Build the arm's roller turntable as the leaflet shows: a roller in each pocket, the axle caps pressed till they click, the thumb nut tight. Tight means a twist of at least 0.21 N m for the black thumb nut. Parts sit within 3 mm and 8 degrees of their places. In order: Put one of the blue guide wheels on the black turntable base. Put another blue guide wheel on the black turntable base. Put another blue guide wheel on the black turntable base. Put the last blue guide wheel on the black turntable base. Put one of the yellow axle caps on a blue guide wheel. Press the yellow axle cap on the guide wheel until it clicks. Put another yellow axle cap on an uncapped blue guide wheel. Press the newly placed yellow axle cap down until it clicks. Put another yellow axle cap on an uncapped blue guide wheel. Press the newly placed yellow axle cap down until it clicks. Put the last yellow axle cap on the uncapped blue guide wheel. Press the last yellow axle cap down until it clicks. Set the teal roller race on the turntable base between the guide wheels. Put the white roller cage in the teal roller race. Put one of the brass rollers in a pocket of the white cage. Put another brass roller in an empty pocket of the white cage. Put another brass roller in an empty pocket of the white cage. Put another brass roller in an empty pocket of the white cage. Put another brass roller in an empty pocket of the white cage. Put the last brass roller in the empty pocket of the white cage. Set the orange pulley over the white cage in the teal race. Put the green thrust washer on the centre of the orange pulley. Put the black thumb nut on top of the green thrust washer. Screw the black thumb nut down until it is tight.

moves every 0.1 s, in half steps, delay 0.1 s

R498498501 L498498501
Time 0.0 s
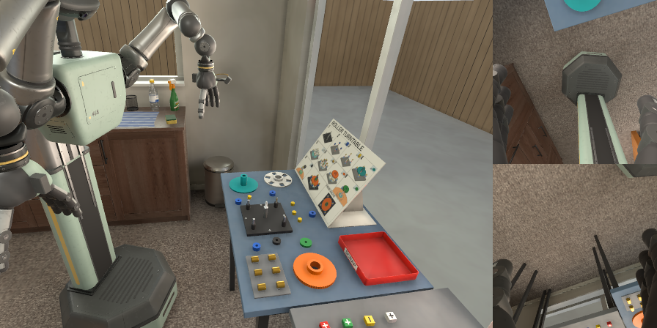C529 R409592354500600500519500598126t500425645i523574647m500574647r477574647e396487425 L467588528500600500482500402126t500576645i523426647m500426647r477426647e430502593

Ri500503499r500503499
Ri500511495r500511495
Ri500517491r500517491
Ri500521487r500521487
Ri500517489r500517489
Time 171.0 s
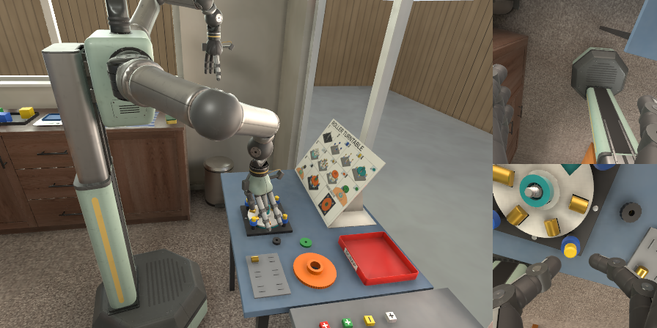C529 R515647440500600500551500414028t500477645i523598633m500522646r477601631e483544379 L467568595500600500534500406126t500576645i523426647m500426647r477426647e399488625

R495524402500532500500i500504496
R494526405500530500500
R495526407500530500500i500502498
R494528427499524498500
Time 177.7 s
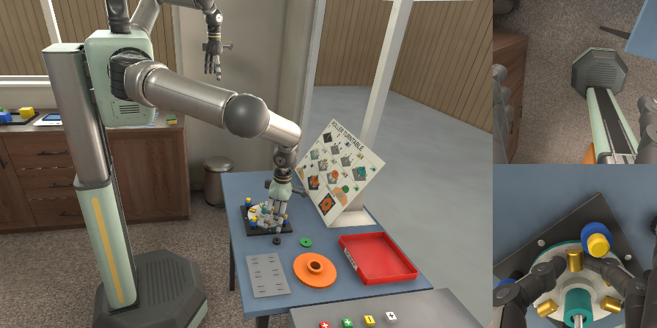C529 R537660458500600500466500406018t500481644i523586642m500517646r477581644e503551404 L467568595500600500534500406126t500576645i523426647m500426647r477426647e399488625

R497476499i500507495r500509494e504486503
R497458499t500497500i500506496r500513491e501476497
R498450501t500499500i500511492r500514490
R498452501i500509494m500501500r500512491
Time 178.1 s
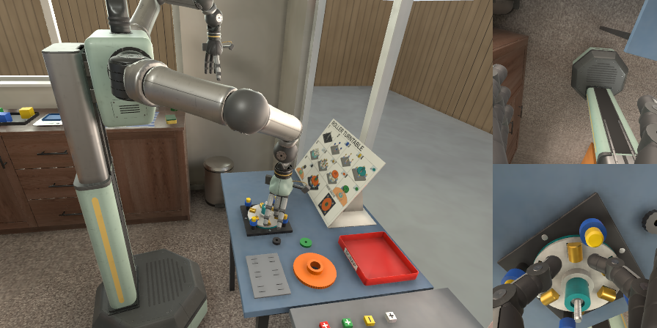C529 R537653458500600500466500406026t500477645i523591639m500521646r477594636e503546402 L467568595500600500534500406126t500576645i523426647m500426647r477426647e399488625

R498452501i500511491r500508494
R497456499r500505496
R498472501i500506495
Ri500503497r500501499
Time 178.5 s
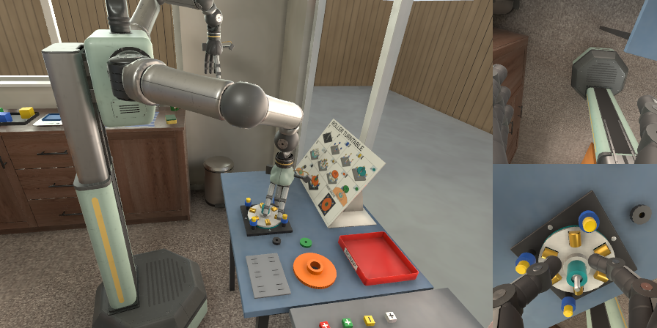C529 R537645458500600500466500406027t500477645i523601631m500521646r477602630e502543400 L467568595500600500534500406126t500576645i523426647m500426647r477426647e399488625

hold
hold
R497498499
Ri500502498
hold
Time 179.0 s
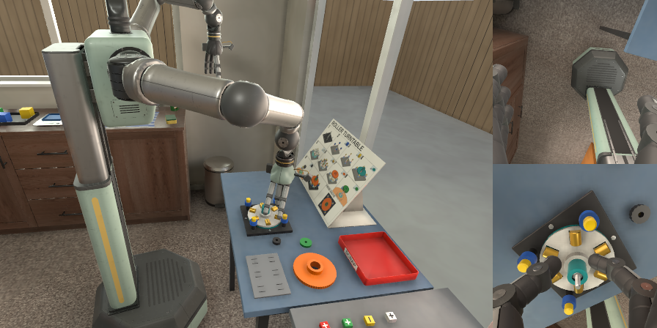C529 R537645458500600500466500406027t500477645i523598633m500521646r477602629e502543401 L467568595500600500534500406126t500576645i523426647m500426647r477426647e399488625

R496498497
Ri500503498
hold
Ri500504496
Ri500503497
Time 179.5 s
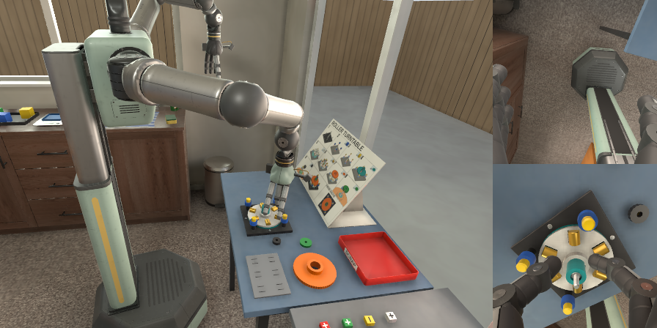C529 R537645457500600500466500406027t500477645i523600632m500521646r477602629e502543400 L467568595500600500534500406126t500576645i523426647m500426647r477426647e399488625

R503492488500506500500t500496500m500504500
R512482465500514500500t500493500m500507500
R523486438500522500500t500490500m500510500
R532504414500530500500t500488500m500511500
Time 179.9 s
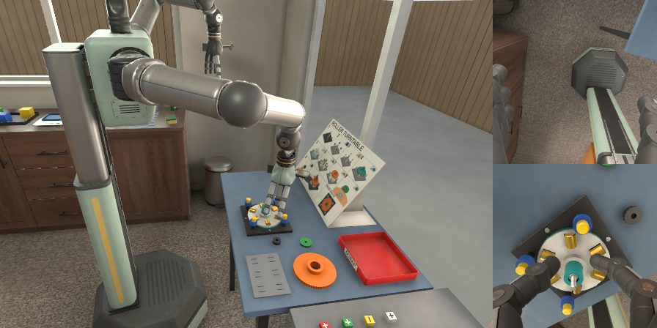C529 R539642453500600500459500409035t500473645i523602629m500526647r477602629e499542396 L467568595500600500534500406126t500576645i523426647m500426647r477426647e399488625

R537518402500536500500t500489500m500511500
R539524397500538500500t500492500
R540524399500536500500e486504485
R538524399499536498500
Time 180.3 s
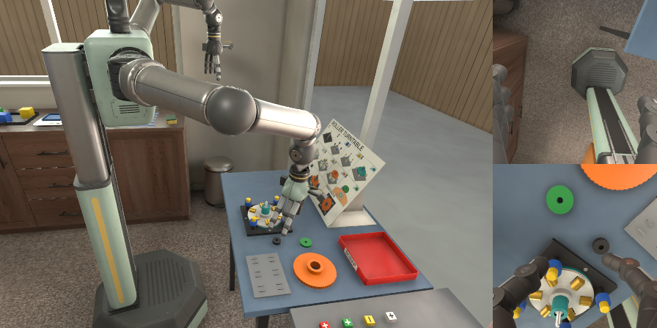C529 R548647431499600500436500423057t500462645i523602629m500537647r477602629e494544390 L467568595500600500534500406126t500576645i523426647m500426647r477426647e399488625

R539524401499536498500
R537528402499536498500
R533528416499532498500
R523530438497524499500
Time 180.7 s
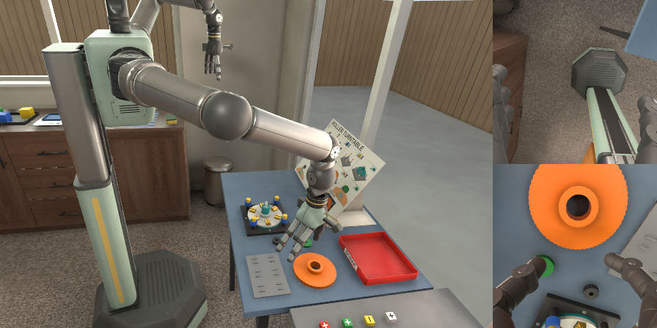C529 R557653410500600501418500443059t500461645i523602629m500538647r477602629e494547390 L467568595500600500534500406126t500576645i523426647m500426647r477426647e399488625

R514524464497514499500
R505510487
hold
hold
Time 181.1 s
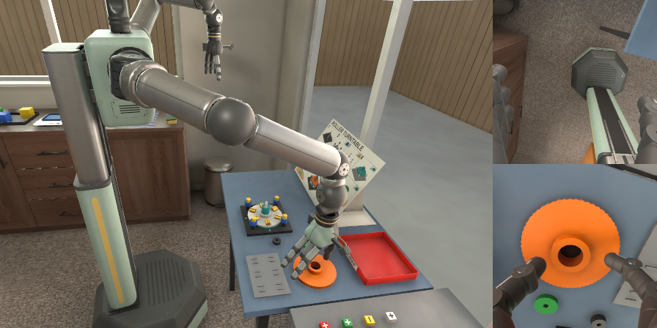C529 R560658403500600500413500450059t500461645i523602629m500538647r477602629e495550392 L467568595500600500534500406126t500576645i523426647m500426647r477426647e399488625

hold
hold
hold
R497496504
R497496504
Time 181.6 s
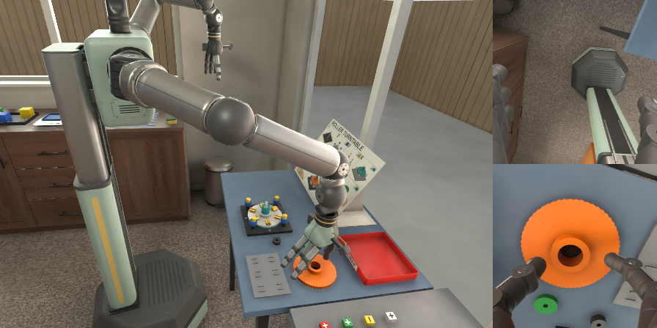C529 R560657403500600499413500450059t500461645i523602629m500538647r477602629e495550392 L467568595500600500534500406126t500576645i523426647m500426647r477426647e399488625

hold
R498498501
hold
R498500501
R498512505
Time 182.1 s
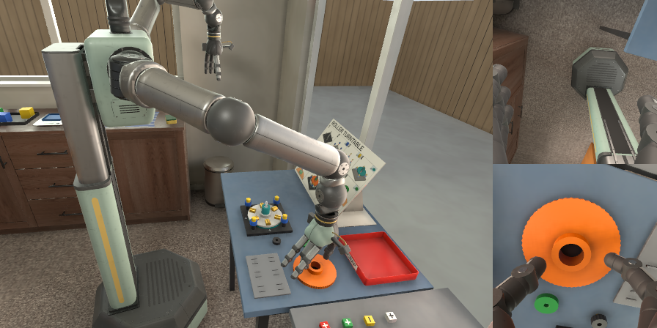C529 R560657403500600500413500450059t500461645i523602629m500538647r477602629e495550392 L467568595500600500534500406126t500576645i523426647m500426647r477426647e399488625

R500526509
R501530506
R499528503
R498516501
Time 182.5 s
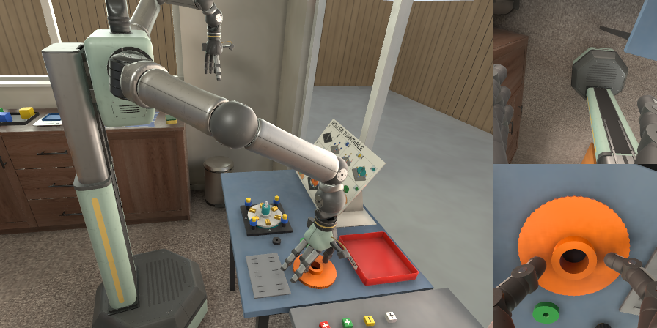C529 R560664404500600500413500450059t500461645i523602629m500538647r477602629e497553395 L467568595500600500534500406126t500576645i523426647m500426647r477426647e399488625

hold
Rt500499500
hold
Rt500502500m500498500
R497500499t500505500m500495500
R497498499t500509500m500491500
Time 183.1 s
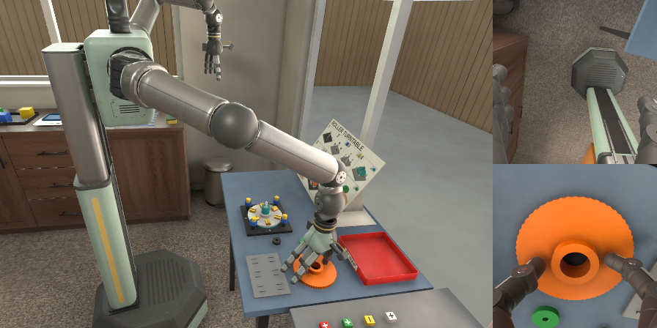C529 R560664404500600500413500450059t500461645i523602629m500538646r477602629e497553395 L467568595500600500534500406126t500576645i523426647m500426647r477426647e399488625

Rt500511500m500489500
Rt500508499i500498501m500489498r500498501
Rt500514497i500495505m500480495r500494505
R496498500t500518494i500494505m500472490r500494505
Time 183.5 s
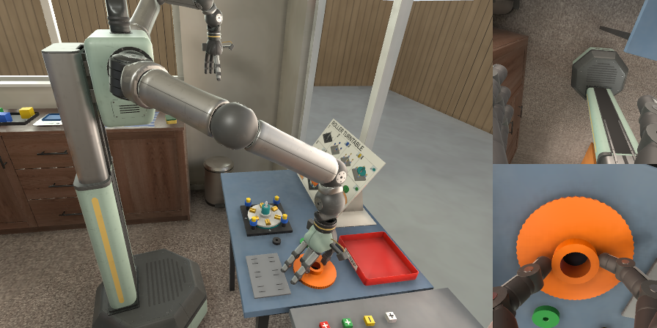C529 R560664404500600500413500450044t500468645i523601630m500530646r477601630e497553395 L467568595500600500534500406126t500576645i523426647m500426647r477426647e399488625

Rt500517495i500494505m500473491r500494505
R496494502t500520494i500492506m500471490r500494505
R492472511i500495503r500493505
R485448525500502500500i500498501r500493504
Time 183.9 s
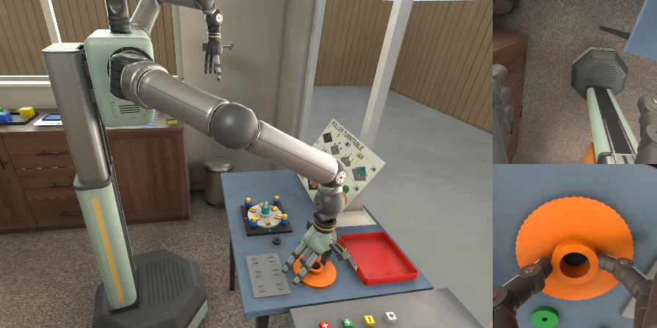C529 R560664404500600499413500450042t500469644i523590639m500529646r477594636e496552394 L467568595500600500534500406126t500576645i523426647m500426647r477426647e399488625

R471440550502504499500r500493504
R456446570500506500500i500502498r500493504
R450452582500508500500r500493504
R449458587501508502500r500493504e498480496
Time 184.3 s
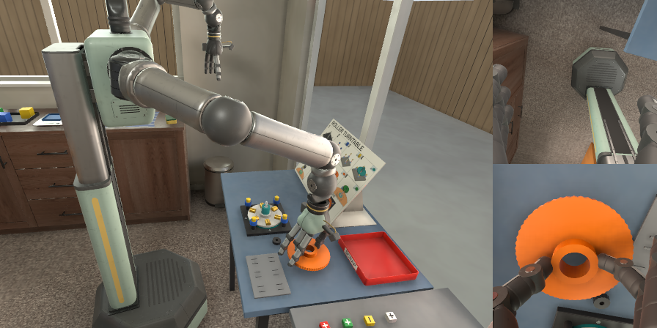C529 R553652416501600500411500453042t500469644i523584643m500529646r477585641e492547388 L467568595500600500534500406126t500576645i523426647m500426647r477426647e399488625

R450464584501508502500r500494503
R450464584500506500500
R448464585500506500500
R448464585501508502500
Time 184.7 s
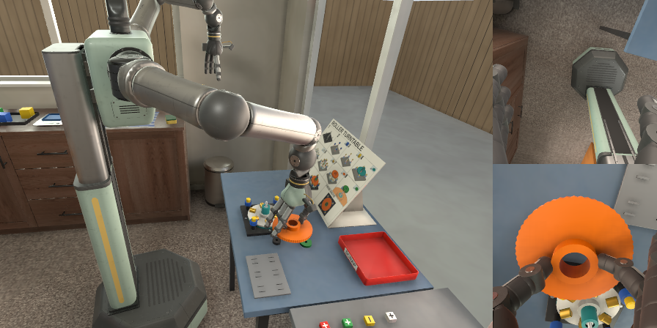C529 R542644435501600500409500459042t500469644i523584643m500529646r477579645e493544388 L467568595499600500534500406126t500576645i523426647m500426647r477426647e399488625

R449466587501508502500
R449472587501506502500e527482534
R450494584500506500500e534482543
R457518572500506500500e532502544
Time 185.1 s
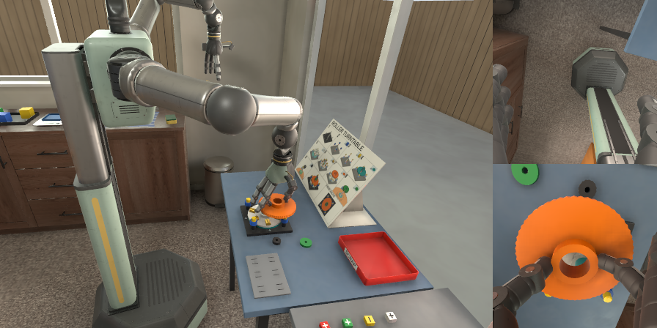C529 R531638453500600500407500464042t500469644i523584643m500529646r477579645e498541395 L467568595500600500534500406126t500576645i523426647m500426647r477426647e400488625

R469538546e524514535
R487546519
R495530503
hold
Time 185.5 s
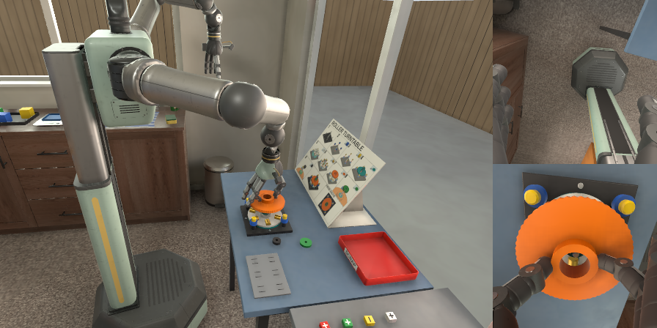C529 R526647462500600499406500466042t500469644i523584643m500529646r477579645e501545400 L467568595500600500534500406126t500576645i523426647m500426647r477426647e399488625

hold
hold
R498498501500502500500
R500502500
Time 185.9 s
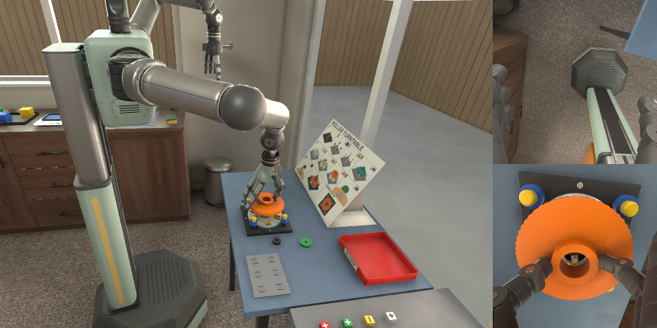C529 R526647462500600500406500466042t500469644i523584643m500529646r477579645e501545400 L467568595500600500534500406126t500576645i523426647m500426647r477426647e399488625

R498506501
R497508499
R497508499
R497508499
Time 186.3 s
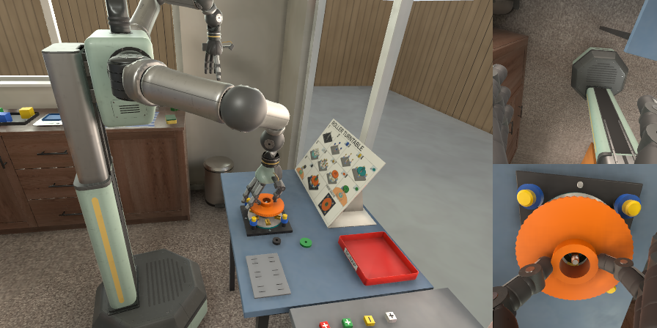C529 R526649462500600500406500466042t500469644i523584643m500529646r477579645e501546400 L467568595500600500534500406126t500576645i523426647m500426647r477426647e399488625

R498508501
R498510501
R498508501
R497508499
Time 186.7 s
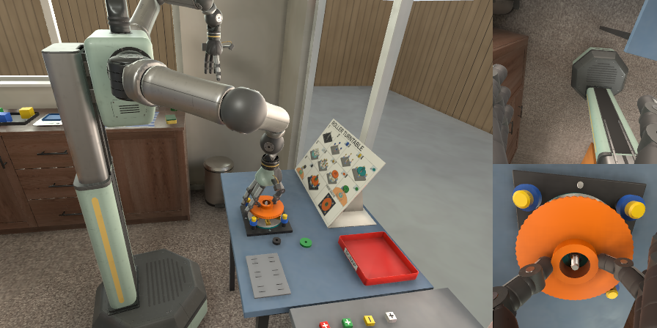C529 R526651462500600500406499466041t500470644i523584643m500529646r477579645e502547401 L467568595500600500534500406126t500576645i523426647m500426647r477426647e399488625

R497508499
R498508501
R498508501
R497508499
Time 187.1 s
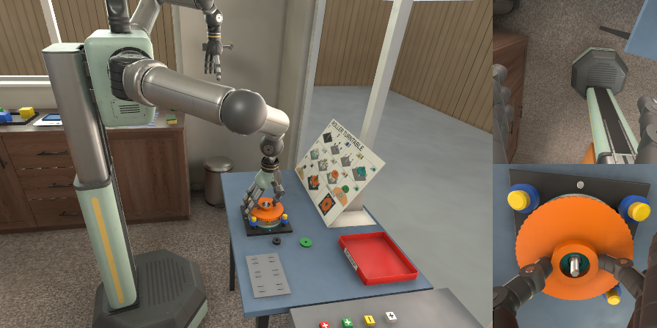C529 R526653462500600500406500466041t500470644i523584643m500529646r477579645e502548401 L467568595500600500534500406126t500576645i523426647m500426647r477426647e399488625

R497506499
R497504499
hold
hold
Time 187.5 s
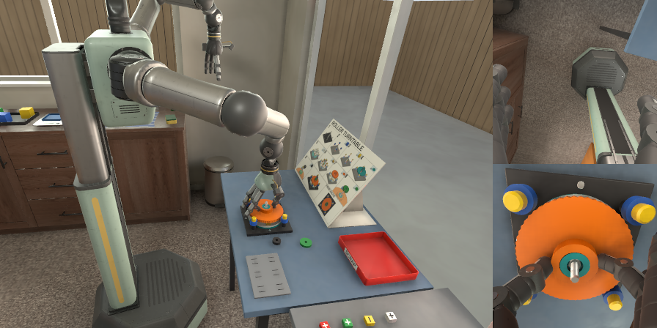C529 R526655462500600500406500466041t500470644i523584643m500529646r477579645e502549402 L467568595500600500534500406126t500576645i523426647m500426647r477426647e399488625

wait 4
R499498498
hold
hold
Rt500516496i500505497m500476493r500499500
Rt500511500m500481497r500503498
Rt500491505i500511493m500504504r500512494
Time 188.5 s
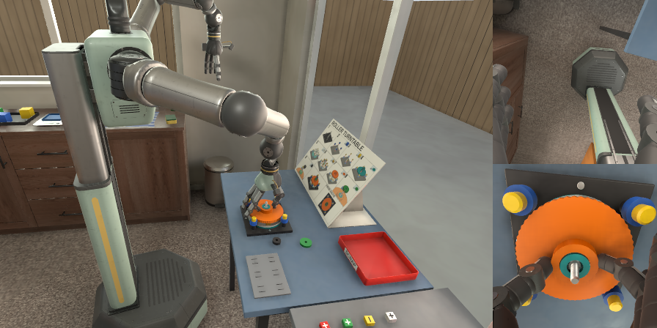C529 R526655462500600500406500466042t500469645i523586642m500529646r477578645e502549401 L467568595500600500534500406126t500576645i523426647m500426647r477426647e399488625

Rt500468505i500513490m500530504r500517490
Rt500458500m500541500r500518489
Rt500463497m500536498r500513491
Rt500477495m500522496r500509493
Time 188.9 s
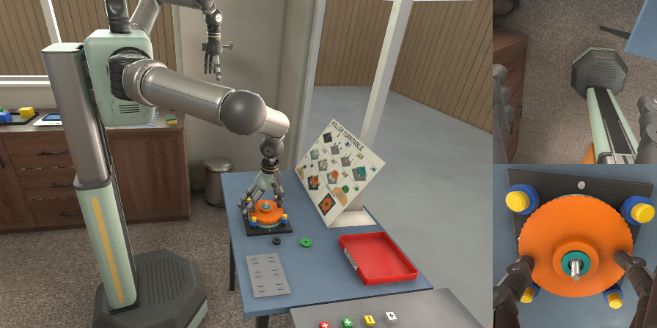C529 R526655462500600500406500466110t500435649i523594636m500563650r477598633e502548401 L467568595500600500534500406126t500576645i523426647m500426647r477426647e399488625

Rt500486495m500511497
Rt500493497r500502498
R497496499t500500499i500508493m500501499
R497488499t500505499m500495499
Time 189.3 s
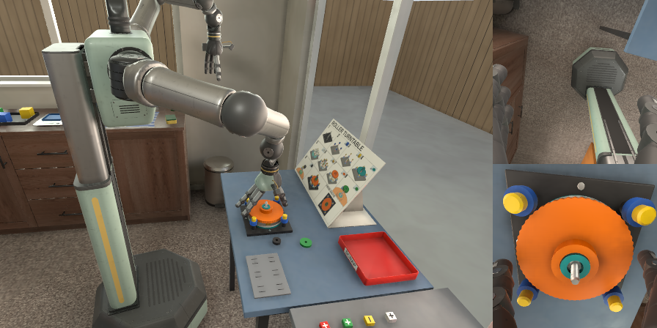C529 R526655462500600500406500466126t500424645i523595636m500573647r477601631e502549401 L467568595500600500534500406126t500576645i523426647m500426647r477426647e399488625

R500480500500498500500t500509500m500491500
R507474497500494500500t500510500m500490500
R515470490500492500500t500510500m500490500
R523476484500488500500t500509500m500489500
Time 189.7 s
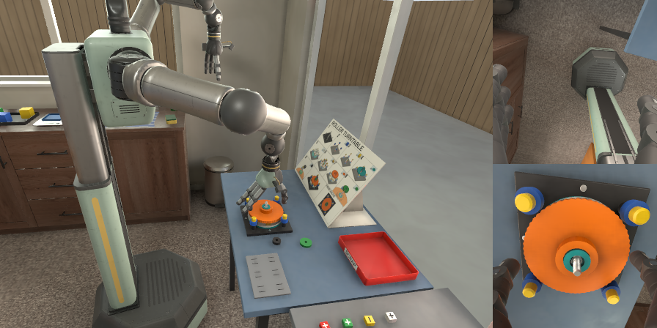C529 R528650461500600500407500463108t500435646i523598633m500561647r477600631e501546400 L467568595500600500534500406126t500576645i523426647m500426647r477426647e399488625

R529488482500486500500t500507499m500489499
R531496481500484500500t500506499m500489499
R533498480500482500500t500506499m500489499
R533502480500484500500t500507500m500489495
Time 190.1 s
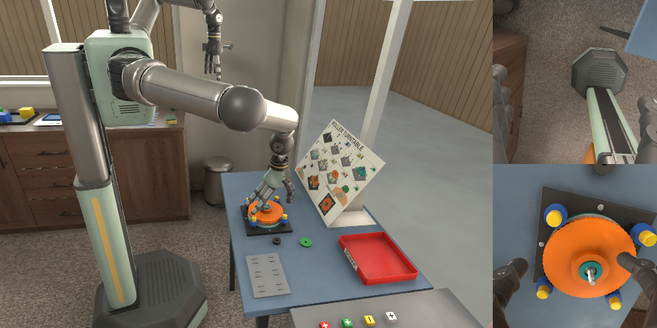C529 R535649457499600500412500452087t500443645i523598633m500548646r477600631e501545400 L467568595500600500534500406126t500576645i523426647m500426647r477426647e399488625

R533504480500484500500t500508500m500489491
R530506479500484500500t500509500m500489487
R530506479499484498500t500510497m500496493
R530508479499482498500t500510494m500496493
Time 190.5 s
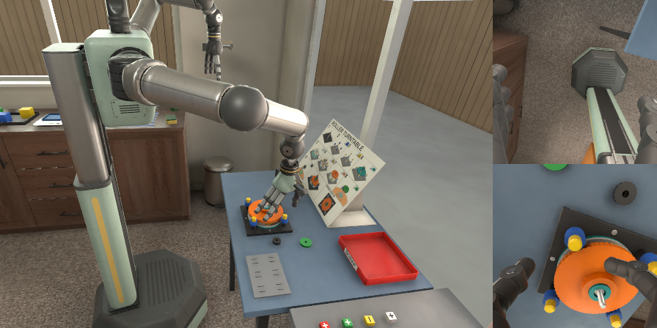C529 R542650452500600500419499442064t500452645i523598633m500534634r477600631e502545400 L467568595500600500534500406126t500576645i523426647m500426647r477426647e399488625

R528508480500482500500t500509491i500504496
R527506478500484500500t500509489
R527506478502484499500t500504493
R525506474502484499500t500503495
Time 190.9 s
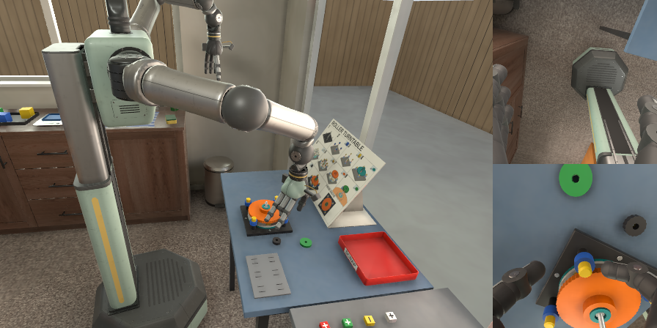C529 R549652448499600500427500431051t500464634i523598633m500532631r477600631e502546402 L467568595500600500534500406126t500576645i523426647m500426647r477426647e399488625

R523506474499484498500t500502496
R522506472499484498500t500501500m500498500r500502498e506498508
R519506471500484500500t500501503i500503498m500495499r500500499e506498508
R517504467500484500500t500500499i500505496m500501501r500502498e502500504
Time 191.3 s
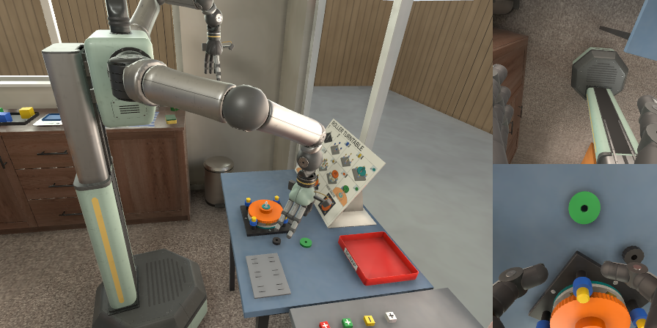C529 R554654441500600500437500423048t500465632i523598633m500530631r477600632e503545402 L467568595500600500534500406126t500576645i523426647m500426647r477426647e399488625

R514508464500484500500i500504496r500504496e501504502
R512512465499484498500m500503501r500503498e504504503
R511516468499484498500t500500499i500502498
R508520474500488500500i500502498r500504497
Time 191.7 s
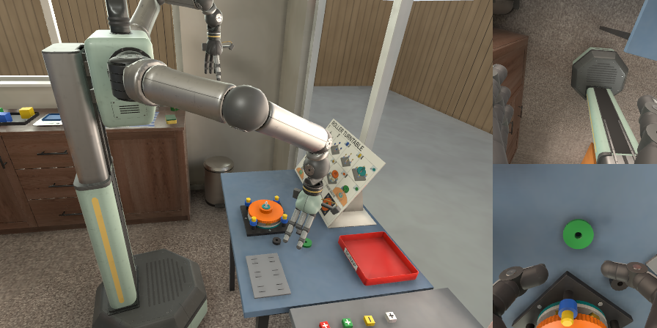C529 R558657434500600500447500415049t500466630i523599632m500532632r477600631e502546402 L467568595500600500534500406126t500576645i523426647m500426647r477426647e399488625

R503522483500494500500r500502498
R501520493500496500500
R499516498r500501499
R497508499r500503497
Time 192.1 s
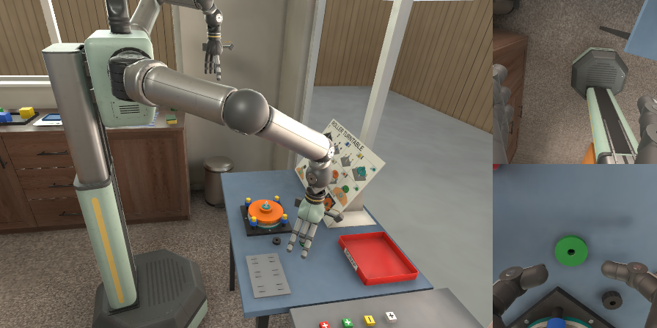C529 R559662431499600500450500413049t500466630i523598633m500532632r477600631e503548403 L467568595500600500534500406126t500576645i523426647m500426647r477426647e399488625

Ri500503498
R498498501
Ri500504496
R498500501
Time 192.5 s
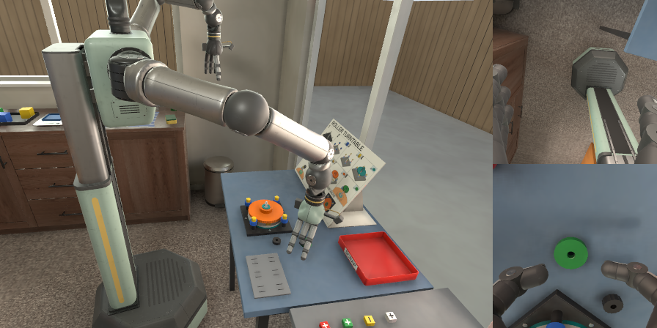C529 R559662432500600500450500413049t500466630i523601631m500532632r477601631e503549403 L467568595500600500534500406126t500576645i523426647m500426647r477426647e399488625

R499516503i500502498
R499532507
R498538505
R499534503
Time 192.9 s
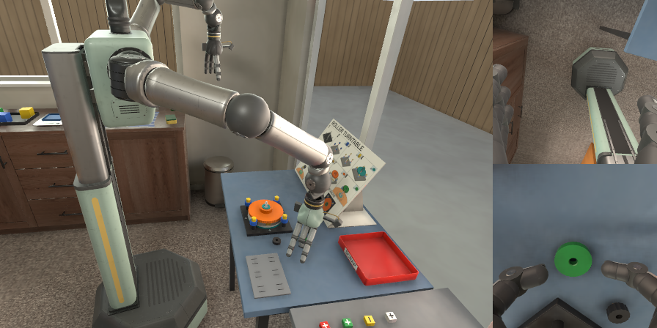C529 R559668432499600500450500413049t500466630i523603629m500532632r477601631e504552406 L467568595500600500534500406126t500576645i523426647m500426647r477426647e399488625

R497520499
hold
hold
R497498499t500503500m500497500r500502498
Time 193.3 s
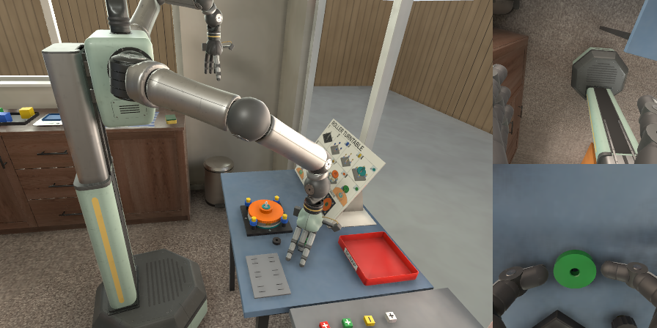C529 R559671433500600500450500413048t500466629i523603629m500532631r477601631e504554407 L467568595500600500534500406126t500576645i523426647m500426647r477426647e399488625

R497496499t500507500m500493500
Rt500510499m500490499
Rt500510499m500494499
Rt500505500m500495500
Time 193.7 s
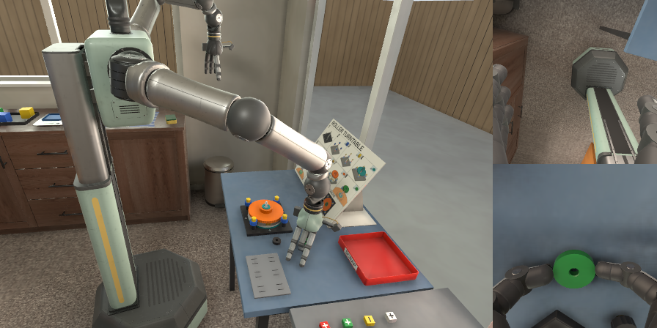C529 R559671432499600500450500413035t500473629i523603629m500526631r477600631e504553407 L467568595500600500534500406126t500576645i523426647m500426647r477426647e399488625

Rt500500499i500499501m500497498r500502498
Rt500501498i500495504m500492497r500499501
Rt500502498i500494505r500495504
R498494501t500504498i500494505r500493505
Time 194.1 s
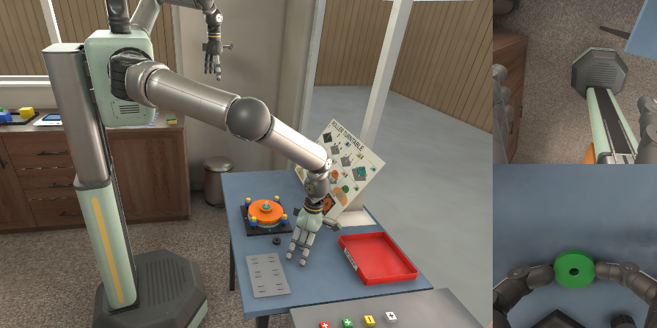C529 R559670432500600500450500413035t500472629i523599632m500524630r477598633e504553407 L467568595500600500534500406126t500576645i523426647m500426647r477426647e399488625

R496484502i500494505r500493505
R495464503499502498500i500494505r500493505
R488444508499506498500i500493505r500493504
R474434524500516500500i500493504r500493504
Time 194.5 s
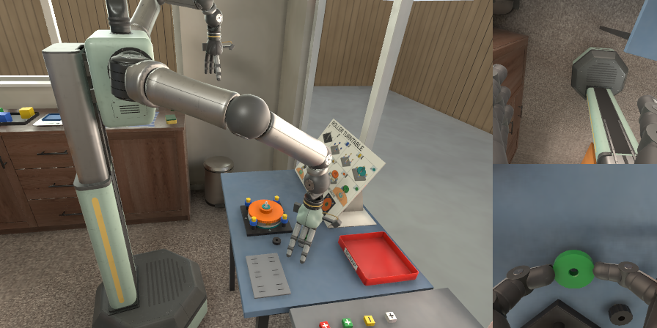C529 R558663433500600500448500415034t500472629i523592638m500524630r477590639e503550403 L467568595500600500534500406126t500576645i523426647m500426647r477426647e399488625

R456434539500526500500i500493504r500494504
R447448546500532500500i500493504r500493504
R443462547500534500500i500493504
R442468550501534502500i500493503r500498501
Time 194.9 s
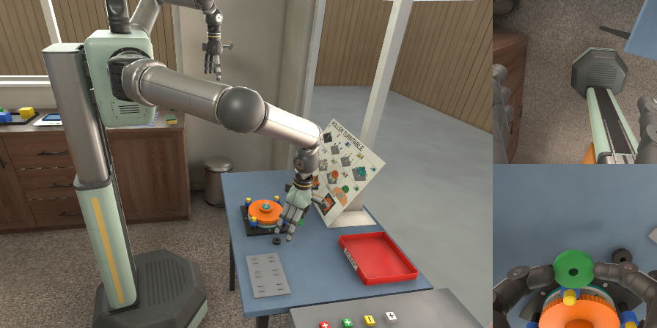C529 R547652442501600500430500429034t500472629i523584642m500524630r477582644e500545397 L467568595500600500534500406126t500576645i523426647m500426647r477426647e399488625

R442470550501534502500r500499500e499490498
R442472550500534500500i500496502r500499500e501488502
R442472550500534500500
R442476550501534502500r500497501
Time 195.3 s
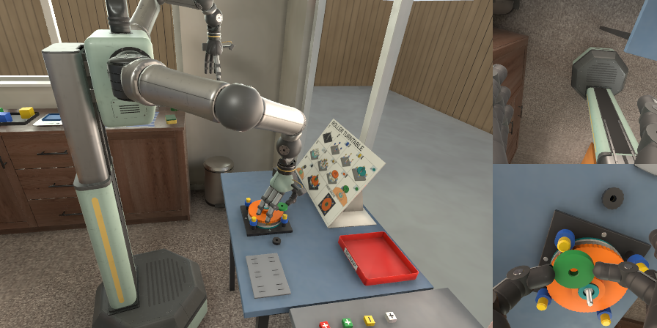C529 R535646453501600500414501449034t500472629i523578645m500524630r477580644e499543397 L467568595500600500534500406126t500576645i523426647m500426647r477426647e399488625

R445486547501532502500
R459506535500524500500
R475522521500514500500
R486520509501506502500
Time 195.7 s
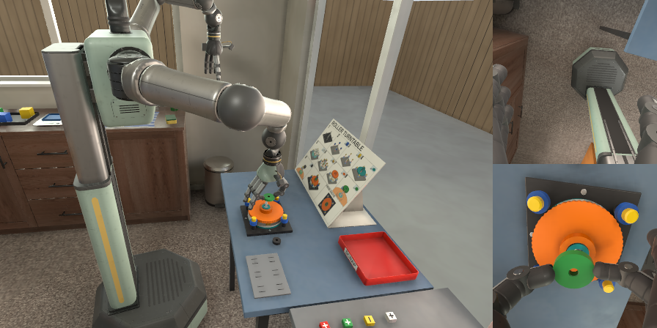C529 R526647461500600500406500465034t500472629i523578645m500524630r477578645e501545399 L467568595500600500534500406126t500576645i523426647m500426647r477426647e399488625

hold
hold
hold
hold
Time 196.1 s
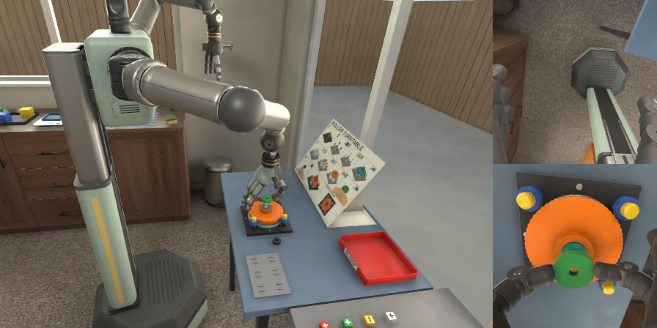C529 R526648461499600500406500466034t500472629i523578645m500524630r477578645e501546399 L467568595500600500534500406126t500576645i523426647m500426647r477426647e399488625

R498502501
R498508501
R497510499
R497508499
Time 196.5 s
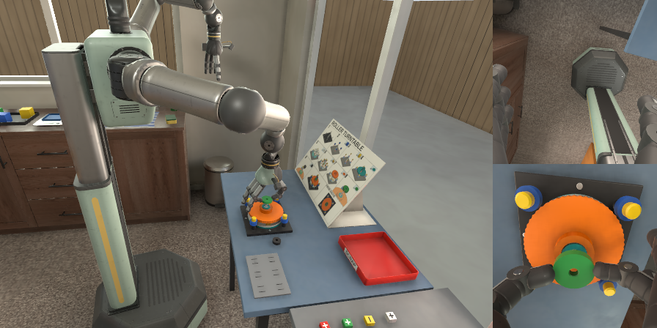C529 R526650461499600500406500466034t500472629i523578645m500524630r477578645e501546400 L467568595500600500534500406126t500576645i523426647m500426647r477426647e399488625

R497508499
R497508499
R498508501
R498508501
